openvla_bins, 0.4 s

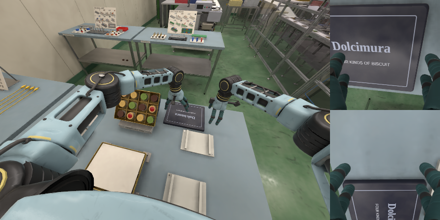R 287 26 652, 0 64 77, -23 75 -62, 100, tips 19 -58 131, 19 58 131, -19 58 131, -19 -58 131. L 73 -20 679, 13 66 74, -96 -10 25, 112, tips 18 66 131, 19 -66 131, -19 -66 131, -19 66 131. Base. Head 15 50. Camera 1428, 0 -64 -77

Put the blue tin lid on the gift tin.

125 144 150 127 128 128 227 128 128 128 128 128 128 128 128 128 128 128 128 122 144 151 128 128 128 255 128 128 128 128 128 128 128 128 128 128 128 128 128 128 128 128 128
